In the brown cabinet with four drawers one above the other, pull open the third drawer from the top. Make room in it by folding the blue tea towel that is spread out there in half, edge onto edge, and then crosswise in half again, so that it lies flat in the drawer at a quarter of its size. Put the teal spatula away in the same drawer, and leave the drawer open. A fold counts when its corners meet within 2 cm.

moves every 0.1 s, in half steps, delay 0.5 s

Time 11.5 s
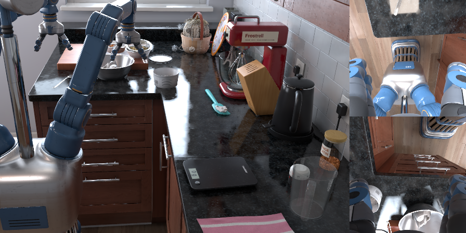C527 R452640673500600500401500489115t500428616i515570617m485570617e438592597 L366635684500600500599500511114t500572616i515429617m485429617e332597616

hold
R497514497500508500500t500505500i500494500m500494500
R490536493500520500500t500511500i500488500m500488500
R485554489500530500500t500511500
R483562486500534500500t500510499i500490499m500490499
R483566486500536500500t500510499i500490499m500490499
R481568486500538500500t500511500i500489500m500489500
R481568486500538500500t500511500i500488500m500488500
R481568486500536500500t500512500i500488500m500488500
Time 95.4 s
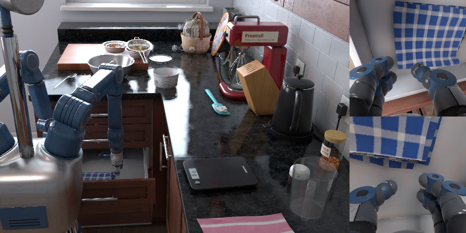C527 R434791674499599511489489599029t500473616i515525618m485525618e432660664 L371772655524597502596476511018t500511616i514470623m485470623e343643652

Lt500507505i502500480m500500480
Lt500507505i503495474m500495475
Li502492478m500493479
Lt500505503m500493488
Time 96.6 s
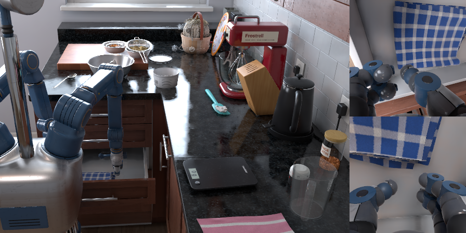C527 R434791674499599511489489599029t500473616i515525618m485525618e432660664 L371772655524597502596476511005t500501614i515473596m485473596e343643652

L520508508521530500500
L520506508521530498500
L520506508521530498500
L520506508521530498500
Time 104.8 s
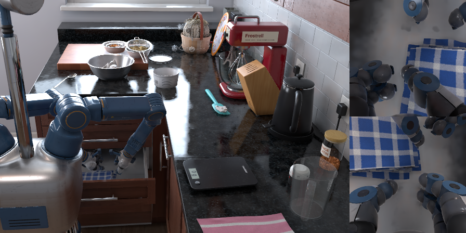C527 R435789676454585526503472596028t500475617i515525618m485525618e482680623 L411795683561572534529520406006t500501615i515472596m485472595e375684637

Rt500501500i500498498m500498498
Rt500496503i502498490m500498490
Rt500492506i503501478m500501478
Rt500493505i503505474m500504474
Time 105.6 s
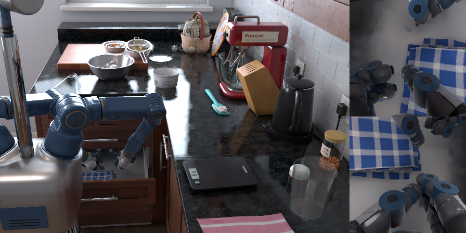C527 R435789676454585526503472596000t500507609i513521620m485521620e482680623 L411795683561572534529520406006t500501615i515472596m485472595e375684637

R498502499501502503500 L499500502
R488508498511506505500m500502498 L497504503499500496500
R478514497520510508500 L494508505499502489500
R471518499524514511500m500500499 L494508505500504487500
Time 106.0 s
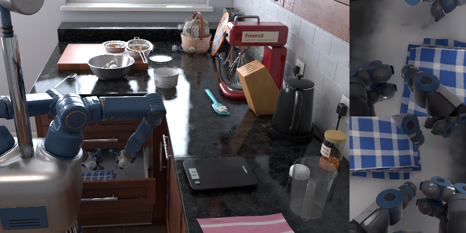C527 R435789676454585526503472596002t500501613i515526596m485525598e482680623 L411795683561572534529520406006t500501615i515472596m485472595e375684637

R473518500522514511500 L496506507500504487500e484524505
R482516499517510507500 L496506505500502492500e489520503
R490516499509506505500 L497508501499500496500
R496518501 L500508500
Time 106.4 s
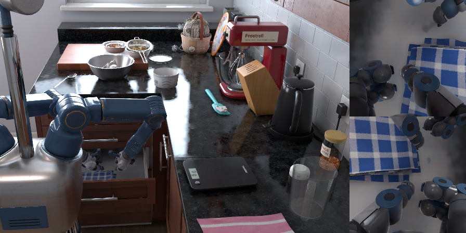C527 R433791676453582532507467594006t500499614i515527595m485528596e483682621 L411796683563570534529519406006t500501615i515472596m485472595e374684638

R498520499502500501500 L500510500
R500518500 L500512500
R500516500 L500510500e491510503
R500510500 Le489506507
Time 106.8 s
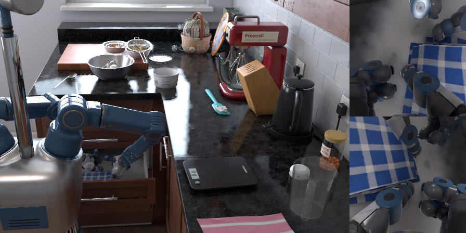C527 R429795676451573547517455588006t500499614i515527595m485528595e484694610 L410797684568565532529517406006t500501615i515472596m485472595e370689640

hold
hold
R503502497
R508502496t500498501
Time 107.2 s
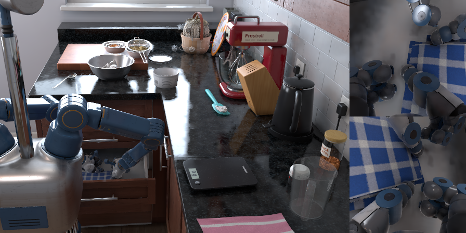C527 R428799676451572548518454587006t500499614i515527595m485528595e483700607 L410799685569565532529516406006t500501614i515472596m485472595e369692640

R509502497
R509502497t500497502
R508502496
R508502496t500498501
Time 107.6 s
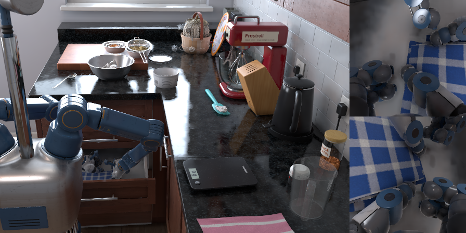C527 R428799676451572548518454587005t500500614i515527595m485528595e482702607 L410799685569565532529516406006t500500614i515472596m485472595e368692641

Rt500497502
hold
Rt500498501 Lt500502501
R503502499t500497502
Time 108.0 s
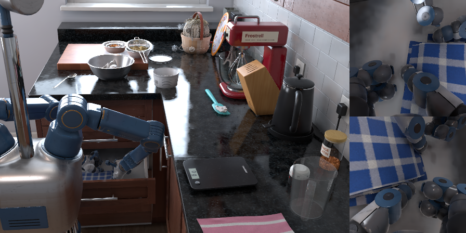C527 R430800675451572548518454587005t500500614i515527595m485528595e483702605 L410799685569565532529516406006t500500614i515472596m485472595e368692641

R502502501
R501502504
R500502508
R498502512t500496502
R498502512
R496502511
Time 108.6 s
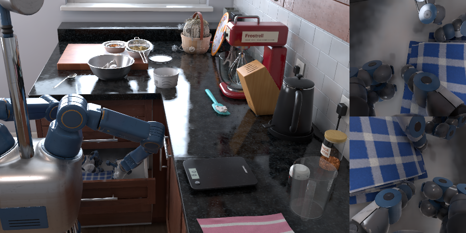C527 R431800675451572548518454587005t500500614i515527595m485528595e483702604 L410799685569565532529516406006t500500614i515472596m485472595e368692641

R496502513t500498501
R498504514t500497502
R498504512
R498502512
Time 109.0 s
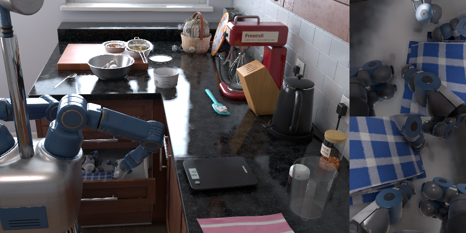C527 R431800676451572548518454587006t500500614i515527595m485528595e482702605 L410799685569565532529516406006t500501614i515472596m485472595e368692641

R498502514t500497502
R496504513
R496504513t500497502
Lt500502501
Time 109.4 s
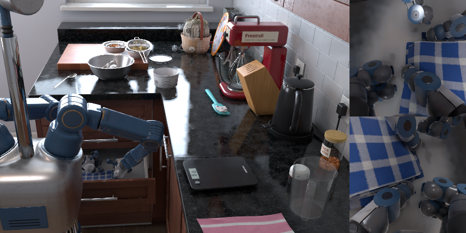C527 R430800678451572548518454587006t500499614i515527595m485528595e482703607 L410799685569565532529516406006t500501614i515472596m485472595e368692641

hold
hold
Rt500496502 L503500499500500500500
L506496500501500498500t500501501
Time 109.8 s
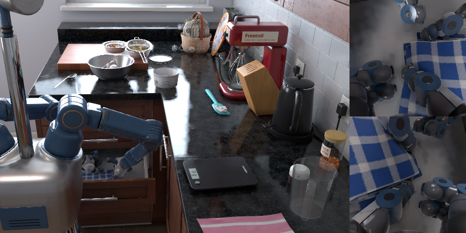C527 R430800681451573548518454587006t500499614i515527595m485528595e481703609 L410799685569565532529516406006t500501614i515472596m485472595e368692641

L513496504501500496500
L519498508500500492500t500501501
Rt500495503 L521500506501500490500t500501500
L519500506501500490500
L517500505500500492500
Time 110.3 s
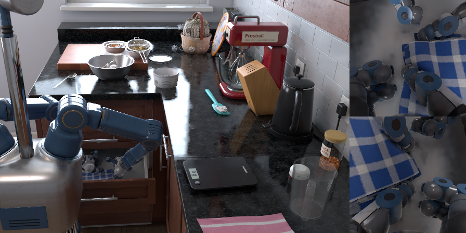C527 R430800682451572548518454587006t500500614i515527595m485528595e481703609 L410799685569565532529516406006t500501614i515472596m485472595e368692641

Rt500497502 L515504505502500494500t500499500
L510506503t500498499
L504506501t500497499
Rt500496502 L502506501t500499500
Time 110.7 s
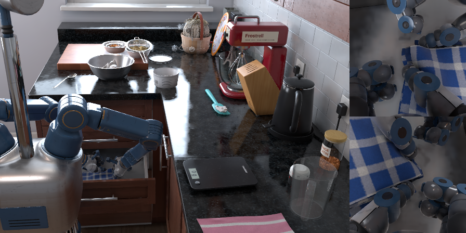C527 R430800682451573548518454587006t500499614i515527595m485528595e481703609 L414799686573561532530515406007t500502615i515472596m485472595e367694641

hold
Lt500502501
Rt500498501
Rt500497502
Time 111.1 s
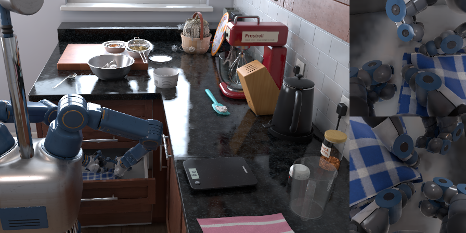C527 R430799682451572548518454587006t500499614i515527595m485528595e481703609 L417799687575557533530514406006t500501614i515472596m485472595e366697640

Rt500496502 Lt500503502
Rt500496502
Rt500497501 Lt500503502
Rt500496502
Rt500497502 Lt500504502
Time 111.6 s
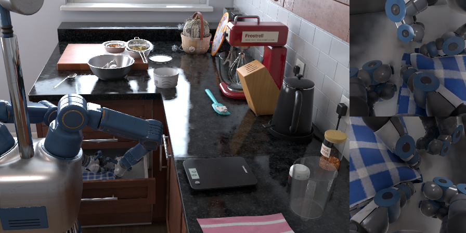C527 R430800682451572548518454587006t500499614i515527595m485528595e481703609 L417800687575557533530515406004t500499613i515472596m485472595e365698640

R499502504t500496503
R500502508t500498502
R501504511t500498501
R500504513t500499500 Lt500503502
R500504513
R498502512t500499500 L499504496
R498502512 Lt500504502
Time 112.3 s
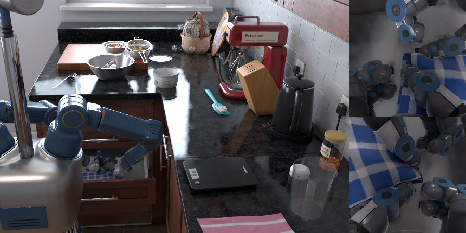C527 R430800682451572548518454587006t500499614i515527595m485528595e481703610 L417800687575557533530515406005t500500614i515472596m485472595e365698640

R500502513
Rt500501500
R501500504t500503498 Lt500503502
R499500502t500505497 Lt500502501
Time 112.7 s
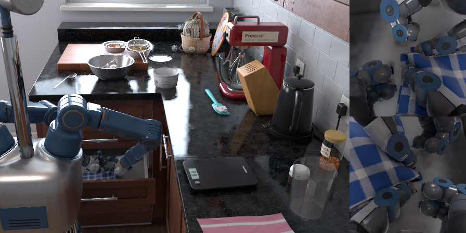C527 R430800684451573548518454587006t500500613i515527595m485528595e480704611 L417800687575557533530515406006t500500614i515472596m485472595e365698640

hold
Rt500500501
Rt500498502 Lt500501500
Rt500497502 Lt500499500
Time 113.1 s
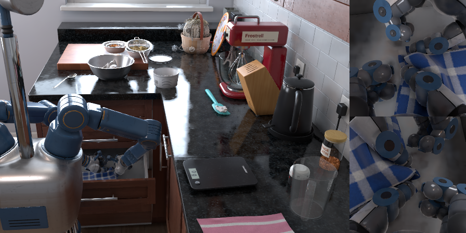C527 R430800686451573548518454587005t500500613i515527595m485528595e479704612 L417800687575557533530515406006t500501614i515472596m485472595e366698640

R503494499t500497502 Lt500499499
R507488498t500497502 Lt500498499
R515484498 Lt500498499
R519482500 Lt500498499
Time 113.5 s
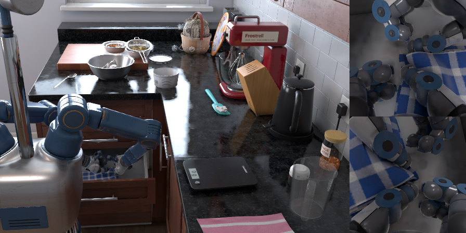C527 R430800686451573548518454587002t500503612i515527595m485528595e479704612 L417800687575557533530515406006t500500613i515472596m485472595e366698640

R521484498 Lt500498499
R521486498 Lt500499499
R513492498 Lt500501500
hold
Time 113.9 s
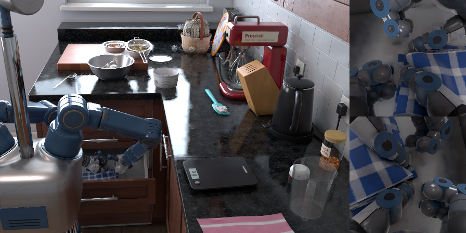C527 R431798686451573548518454587006t500500614i515527595m485528595e480703612 L417800686575557533530515406004t500498612i515472596m485472595e366698640

Lt500501500
hold
L500500500t500499500
L499492502t500499500
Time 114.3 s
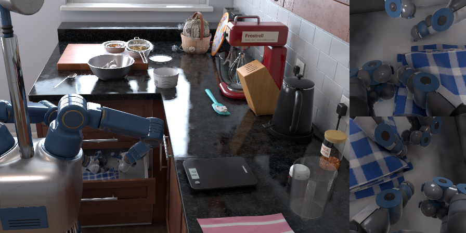C527 R436795686451573548518454587006t500499614i515527595m485528595e482700610 L417800686575557533530515406001t500496611i515472596m485472595e366698640

L499484504t500498499
L501480509503496499500t500500501
L506480514507492498500t500503502
L510484516509490499500t500504503
L509488513509488499500t500504503
L506492508e513498491
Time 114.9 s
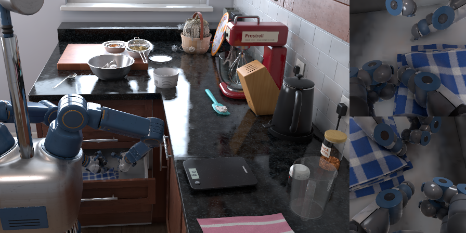C527 R436795686451573548518454587006t500499614i515527595m485528595e482700609 L417800686575557533530514406002t500496611i515472596m485472595e366697640

hold
L500500500
hold
hold
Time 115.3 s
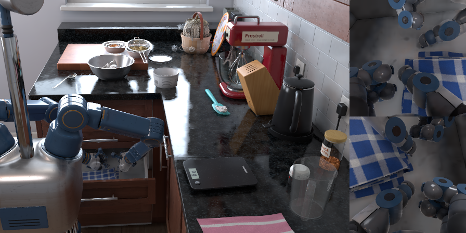C527 R436795686451573548518454587006t500499614i515527595m485528595e482700609 L418796689574555539535518408003t500498612i515472596m485472595e367694640

hold
R489500495 L509504499
R480504490 L518508497
R480508490 L518510497
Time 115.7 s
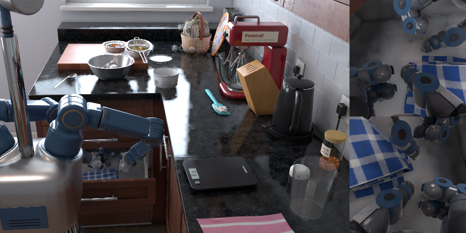C527 R436795686451573548518454587006t500499614i515527595m485528595e482700609 L419795690573554542538520410005t500500614i515472596m485472595e369694639

R484510491 L513512500
R489512495 L506514500
R495514496 L502514501e484516504
R498516499 L503514499e469516513
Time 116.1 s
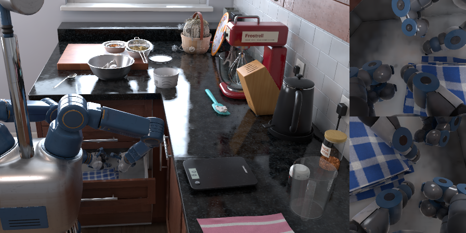C527 R434795685451573548518454587006t500499614i515527595m485528595e482700609 L420796690573554542538520410006t500500614i515472596m485472595e369695639

R500514500 L500512500e461516517
R502508501 L496508501t500501501e474508511
R504506501 L494506500e488504505
R506504502 L492506498t500502501
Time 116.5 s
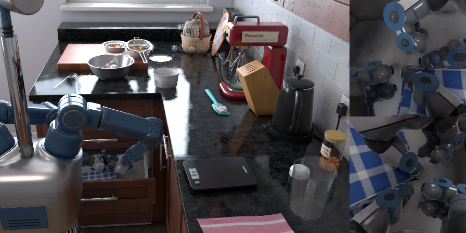C527 R431798684451573548518454587006t500499614i515527595m485528595e481701610 L422798690573554542538520410006t500500614i515472596m485472595e368699638

R506502502t500497502 L492508498t500502501
Rt500496502
R504504501 Lt500503502
Rt500496503
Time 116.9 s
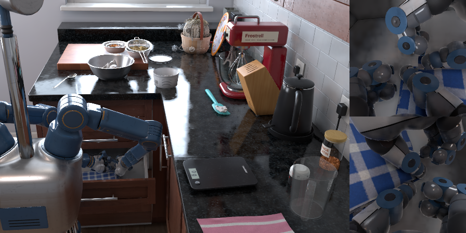C527 R431800684451572548518454587004t500501613i515527595m485528595e480704610 L422800690573553543538520410005t500500614i515472596m485472595e362701641

Rt500495503
Rt500496503
Rt500495503
R503504505
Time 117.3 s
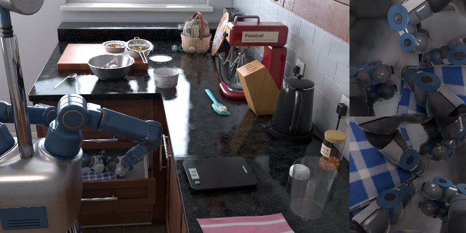C527 R431800684451572548518454587004t500501613i515527595m485528595e480704609 L422800690573553543538520410005t500500614i515472596m485472595e361701641

R501504509t500494503
R501504511 L497508497
R501504511t500494504
R501506511t500495503
R501506511
R500506513 Lt500503502
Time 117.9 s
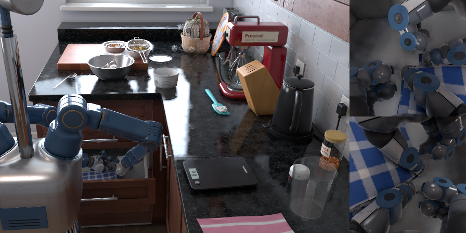C527 R432800684450572548518454587005t500501613i515527595m485528595e480704609 L422800690573553543538520410006t500501614i515472596m485472595e361701641

R501506511
hold
hold
L499508491
